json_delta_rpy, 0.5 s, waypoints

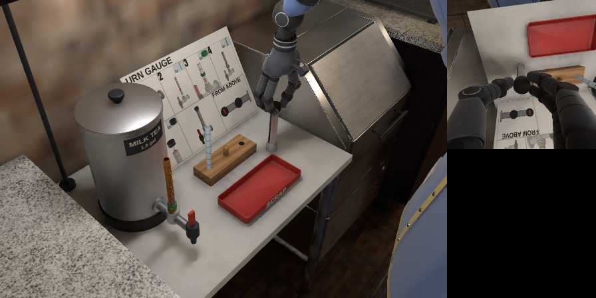R 573 -208 170, 2 4 -100, 46 89 4, 26, tips 0 -26 176, 15 19 178, -15 25 178. Camera 264 761 891, 33 -67 -66, -90 -44 -1

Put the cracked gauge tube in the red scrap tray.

{"arm": {"position": {"x": 8.1, "y": 38.2, "z": 46.2}, "rotation": {"roll": 0.2, "pitch": 0.0, "yaw": 1.4}, "grip": 0.31, "thumb": {"thumb_x": 0.0, "thumb_y": -8.6, "thumb_z": 1.0}, "index": {"index_x": 0.0, "index_y": 14.7, "index_z": 0.0}, "middle": {"middle_x": 0.0, "middle_y": 8.9, "middle_z": -0.5}}}
